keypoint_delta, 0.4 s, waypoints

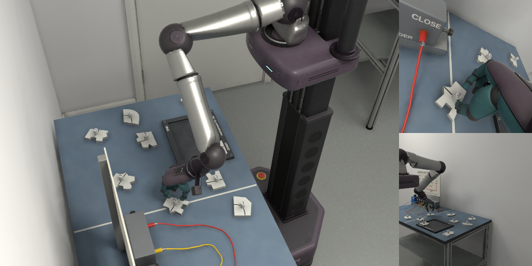R -73 1324 941, 0 100 0, -98 0 19, 16, tips 15 25 124, 15 68 125, 6 43 74, -10 40 66, -22 39 60. Camera 1378, 0 74 68, 100 0 0

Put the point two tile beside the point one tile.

R500521500497500501505500499t500504499i500496499m500500499r500500499l501500499
